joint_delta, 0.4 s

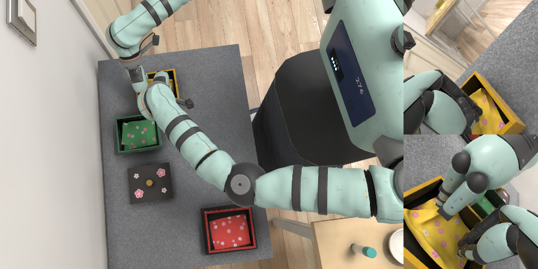R joints 51 42 -38 71 114 -83 -42, 546 -191 24, 0 0 -100, 7 100 0, 0, tips 12 34 105, 18 41 105, 3 42 105. L joints 81 4 -74 52 110 -56 -27, 485 -177 41, 0 0 -100, 7 100 0, 0, tips 18 -37 68, 15 -39 104, 5 -37 63. Torso joints 211. Base. Camera 440 169 918, -3 -21 -98, -97 23 -2

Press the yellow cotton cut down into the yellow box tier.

R498499500500498502499500t501504499i500497499m500500500 L499499500498500501499500t501500500i500498501m500500501 B500500500
